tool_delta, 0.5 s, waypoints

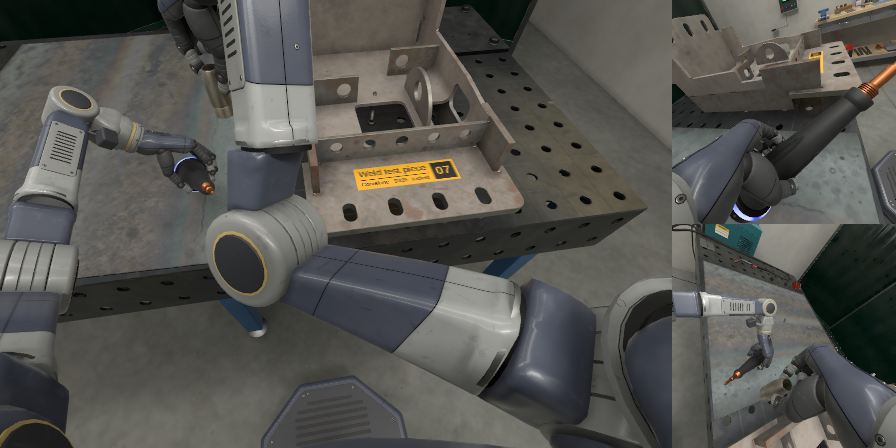R -157 224 375, 0 100 -1, -81 0 59, 10, tips 16 30 124, 16 65 125, 6 45 63, -10 43 56, -22 42 51. L -306 514 455, 26 93 -25, -77 4 -64, 40, tips 14 -19 124, 21 -72 125, 5 -77 125, -13 -80 121, -27 -87 110. Head -9 56. Camera 642, 0 83 55, 100 0 0

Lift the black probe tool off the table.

R501500499500500500490t502517495i502483495m500500500r500500500l500500500 L555485505526540455485t503458484i499522493m501514497r500507499l500499500
